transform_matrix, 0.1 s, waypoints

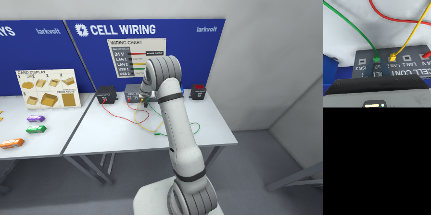R 753 20 70, 63 -14 -77, 22 98 0, 20. Base. Head -16 43. Camera 4 127 654, 70 -21 -68, -28 -96 0
matrix: -0.749 0.221 0.625 0.753 0.168 0.975 -0.143 0.020 -0.641 -0.002 -0.767 0.070; gripper: 0.020
base: 0.000 0.000 0.000
head: -0.287 0.746

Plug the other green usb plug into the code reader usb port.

matrix: -0.765 0.126 0.631 0.718 0.079 0.992 -0.102 0.021 -0.639 -0.028 -0.769 0.091
base: 0.001 0.000 0.000
head: -0.270 0.746
